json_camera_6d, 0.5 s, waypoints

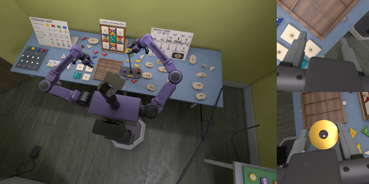R -77 -347 1147, -69 14 71, 18 -92 35, 53. L -436 -261 1270, 25 26 93, 36 87 -34, 58. Base. Camera 1331, -1 -36 -93
{"right": {"position": [-0.077, -0.347, 1.147], "rotation": [-0.701, -0.371, -0.609, 0.181, -0.919, 0.350], "gripper": 0.053}, "left": {"position": [-0.436, -0.261, 1.270], "rotation": [0.902, -0.415, -0.122, 0.355, 0.872, -0.338], "gripper": 0.058}, "base": [0.000, 0.000, 0.000]}

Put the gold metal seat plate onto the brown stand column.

{"right": {"position": [-0.073, -0.277, 1.331], "rotation": [-0.701, -0.367, -0.612, 0.173, -0.920, 0.352], "gripper": 0.047}, "left": {"position": [-0.436, -0.261, 1.270], "rotation": [0.902, -0.414, -0.121, 0.355, 0.872, -0.337], "gripper": 0.058}, "base": [0.000, 0.000, 0.000]}
